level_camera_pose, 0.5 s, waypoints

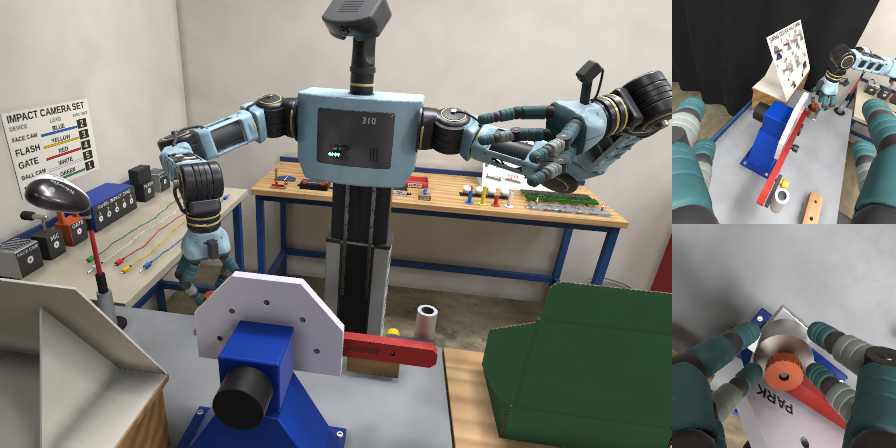R -227 460 724, 0 100 0, 84 0 55, 34, tips 19 -25 131, 19 25 131, -19 26 131, -19 -26 131. L 258 135 619, -94 30 -18, -25 -20 95, 112, tips 18 66 131, 19 -66 131, -19 -66 131, -19 66 131. Base. Camera 1513, 2 39 92, 100 -4 0
R443615431500600500584500555034t500500500i500500500m500500500r500500500 L564534405406530482475480595112t500500500i500500500m500500500r500500500 B500500500

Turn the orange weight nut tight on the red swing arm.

R443615431500600500582500557000t500520494i500470489m500470489r500530489 Li500500499m500499500
